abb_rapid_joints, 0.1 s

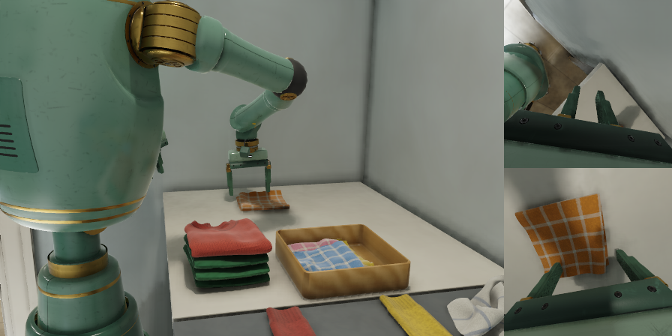R joints 79 26 -106 78 98 -78 43, 503 -163 836, 3 -5 -100, -60 79 -6, 100. L joints 11 3 -34 121 49 -140 -21, 374 88 887, 30 0 -95, 91 -30 29, 30. Torso joints 381. Base. Camera -654 -786 1222, 86 46 -24, 47 -88 1
T_ROB_R: MoveAbsJ [79.2,26.1,-106.4,78.4,98.2,-77.7,42.9], vmax, fine, tool0;
T_ROB_R: g_MoveTo 100.3;
T_ROB_L: MoveAbsJ [10.6,3.2,-34.4,120.6,49.0,-139.6,-20.8], vmax, fine, tool0;
T_ROB_L: g_MoveTo 29.8;
Set_torso [380.8];
Set_base [0.0,0.0,0.0];

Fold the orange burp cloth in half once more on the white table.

T_ROB_R: MoveAbsJ [78.6,25.6,-106.3,77.2,98.3,-77.4,43.8], vmax, fine, tool0;
